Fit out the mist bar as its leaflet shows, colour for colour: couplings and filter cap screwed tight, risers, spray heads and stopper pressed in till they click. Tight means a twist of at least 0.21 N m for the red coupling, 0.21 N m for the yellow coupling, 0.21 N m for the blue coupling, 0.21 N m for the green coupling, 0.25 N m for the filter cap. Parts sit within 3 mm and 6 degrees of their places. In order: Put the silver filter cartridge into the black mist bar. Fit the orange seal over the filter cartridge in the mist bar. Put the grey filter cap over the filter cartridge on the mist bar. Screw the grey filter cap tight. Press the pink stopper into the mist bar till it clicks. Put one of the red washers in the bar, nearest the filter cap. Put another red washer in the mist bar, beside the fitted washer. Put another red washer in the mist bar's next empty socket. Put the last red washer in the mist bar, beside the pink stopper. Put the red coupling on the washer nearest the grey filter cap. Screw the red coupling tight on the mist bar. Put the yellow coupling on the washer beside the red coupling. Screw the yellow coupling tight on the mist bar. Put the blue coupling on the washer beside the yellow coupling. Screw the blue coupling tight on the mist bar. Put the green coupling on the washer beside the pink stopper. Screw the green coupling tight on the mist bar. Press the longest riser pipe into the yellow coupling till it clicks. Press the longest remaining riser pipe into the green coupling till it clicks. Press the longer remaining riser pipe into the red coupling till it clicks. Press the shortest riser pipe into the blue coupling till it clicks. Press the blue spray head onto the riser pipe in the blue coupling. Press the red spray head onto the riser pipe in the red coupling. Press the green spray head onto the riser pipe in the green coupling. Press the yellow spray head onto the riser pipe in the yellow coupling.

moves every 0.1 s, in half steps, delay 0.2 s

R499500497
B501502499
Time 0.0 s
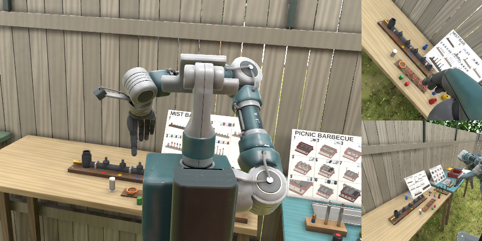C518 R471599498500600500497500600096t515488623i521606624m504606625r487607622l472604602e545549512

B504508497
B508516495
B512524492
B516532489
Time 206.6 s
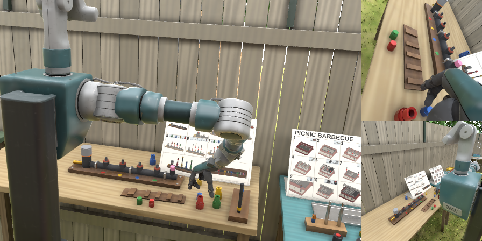C518 R527668562500600500421500561079t515495625i520599626m505579623r490540566l479539560e537572485

hold
R496500498t500505501i500494501m500492500
R496504498t500511501i500489501m500488500
R496512498t500512501i500489500m500488500
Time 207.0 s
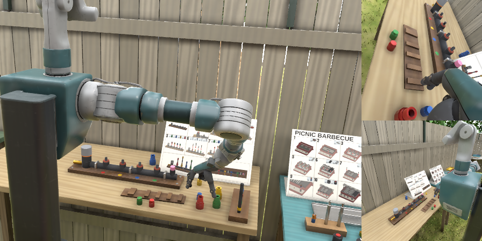C518 R527668562500600500421500561096t515488623i524605625m506606625r490540566l479539560e537572485

R498518499t500513500m500489500
R498524499t500512500i500493499m500488500
R496528498t500513500i500489500m500488500
R496530498t500513500i500488500m500488500
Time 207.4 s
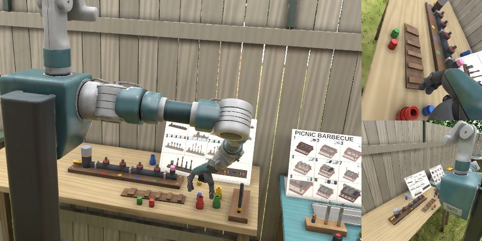C518 R527670562500600500421500562076t515501624i524592626m506592625r490540566l479539560e537573486

R498530499t500511500i500488500m500495500
R496528500t500503500i500495500m500495500
R496524498t500502500i500495500m500496500
R496518498t500499500i500499500m500499500
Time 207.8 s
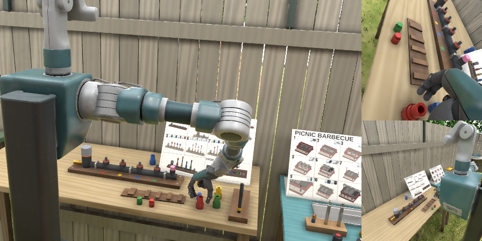C518 R527676562500600500421500561048t515516624i524580625m506578625r490540566l479539560e537575489

R496512498t500505499i500497499m500497499r500500499l500500499
R496508498t500499500i500499500m500499500r500501500l501500500
Rt500504500i500498500m500497500r500500499l500500499
Rt500500501i500500501m500500501r500500501l500500501
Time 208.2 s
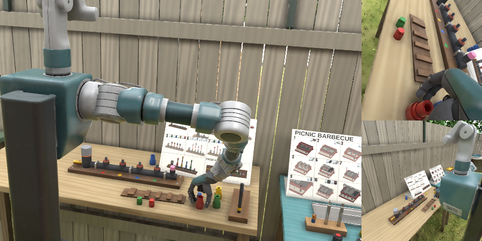C518 R527681562500600500421500561043t515518624i524575625m506576625r490540566l479539560e538576492

Rt500504500i500499500m500498500r500499500l500500499
Rt500499500m500501500r500500501l500500501
Rt500505500i500494500m500494500
R498498499t500505500i500495500
Ri500495500
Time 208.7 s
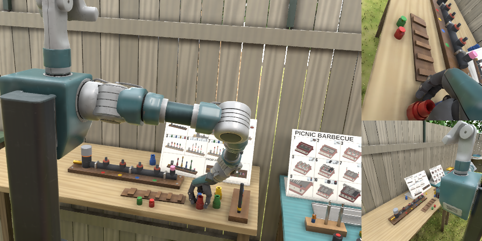C518 R527682562500600500421500561037t515521624i523574625m506573625r490540566l479539559e538577492

Rt500505500i500494500m500494500
Rt500504500m500494500
Rt499500500i500495500m500499500
Rt500503499i500499499m500498498
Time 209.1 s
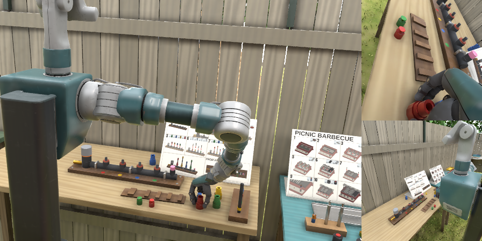C518 R527682562500600500421500562027t515525625i524568625m506568626r490540566l479539560e538577492

Rt500510498i500497499m500496498r500500498l500500498
Rt501516496i499495498m500493497r500500497
Rt501512497i499496499m500494498l501500497
Ri499495499r500500497l501501497
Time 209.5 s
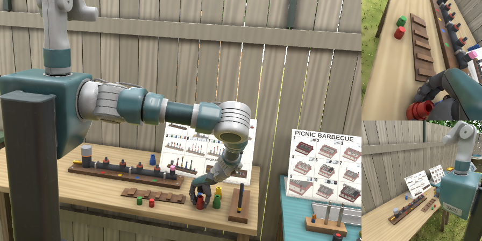C518 R527682562500600500421500561026t515525625i524565625m506566625r490540566l479539560e538577492

R496494498m500493498r500500497
R496486498r500500497l500500498
R498472499r500500497l500500498
R497458501500498500500
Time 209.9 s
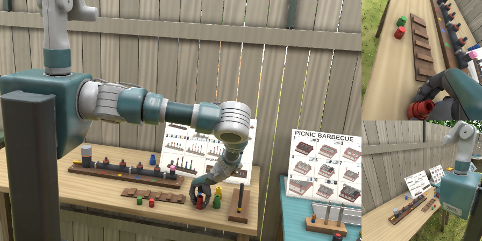C518 R527681562500600500421500561024t515527624i524565625m506567625r490540562l479540556e538576492

R495446502r500501497l500501498
R492434503
R484432505500496500500r500501498l500501498
R473438513500490500500
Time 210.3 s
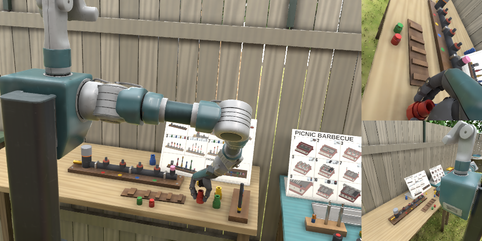C518 R527674562500600500421500561024t515526624i524565625m506566626r490540559l479540554e537574488

R456454525500484500500r500501498l500501498
R439470536500478500500
R427482544500474500500
R422488548499472502500r499502499
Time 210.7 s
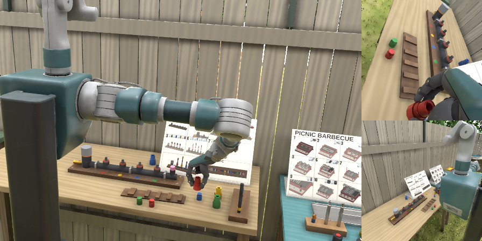C518 R522662565500600500417500556024t515526624i524565625m506566626r490541557l479541552e537572485

R419492549499472502500
R420494547500472500500
R420494547500472500500e501514574
R420494547500472500500
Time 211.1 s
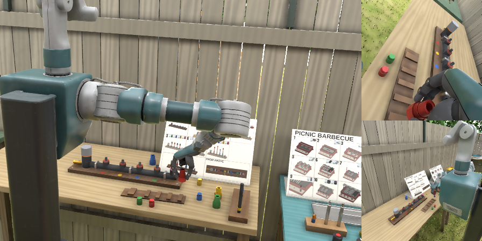C518 R507659575500600500408500538024t515526624i524565625m506566626r490543556l478542551e538576496

R422494548502472501500
R422496548502472501500
R420496547500472500500
R418494546500472500500
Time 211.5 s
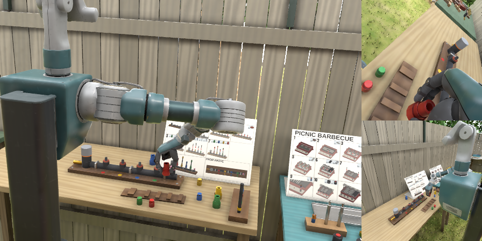C518 R491658585500600500402500519024t515526624i524565625m506566626r490543556l478542551e537579512

R420494547500472500500
R421494545500472500500e465510588
R423494546501472498500e459508587
R422494548503472499500e452508586
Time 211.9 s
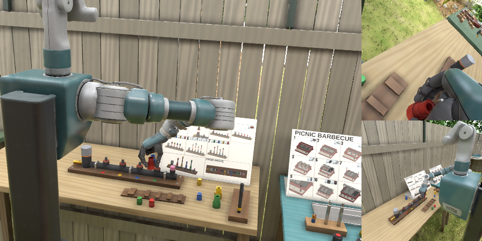C518 R474657595500600499400500499024t515526624i524565625m506566626r490543556l478542551e532583531

R420494547502472501500e446512585
R420492547500472500500e440510584
R422492548500472500500e434510581
R421494550502472501500e427510578
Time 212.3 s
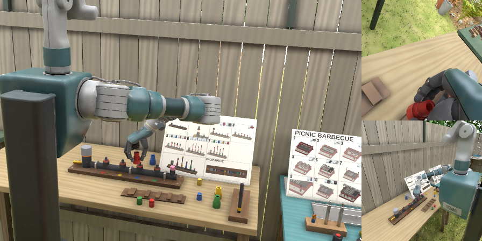C518 R459656605500600500402500478024t515526624i524565625m506566626r490543556l478542551e523584549

R421494545502474501500e423508573
R422494544501474498500
R428496540501474498500
R436498537500478500500
